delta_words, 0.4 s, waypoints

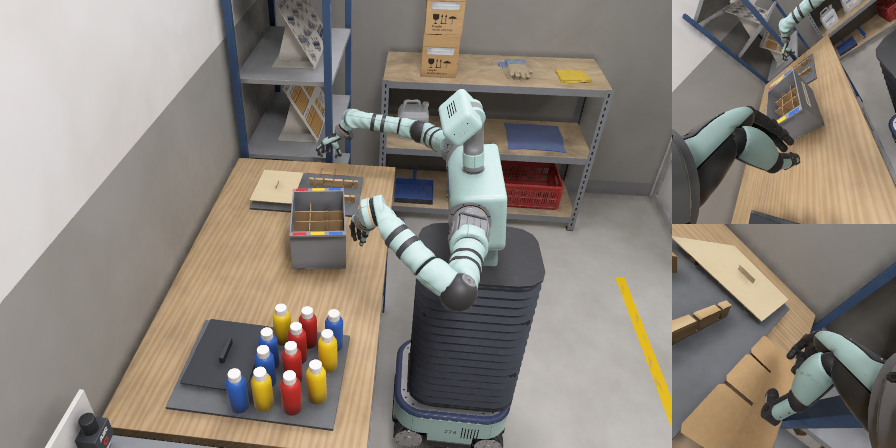R -44 1241 2135, -1 100 -10, -99 0 14, 33, tips 13 8 92, 13 70 93, 5 37 62. L 57 1024 1298, -4 100 5, 38 6 -92, 12, tips 12 -27 105, 17 -52 105, 4 -51 106. Base. Camera 1307, -1 60 80, 100 1 0

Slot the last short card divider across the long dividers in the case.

R left 3 down 58 near 2 tipaway 1 tipright 2 open 1t500500500i500500500m500500500 L left 1 down 1 tipaway 0 close 1t500500500i500500500m500500500 B500500500
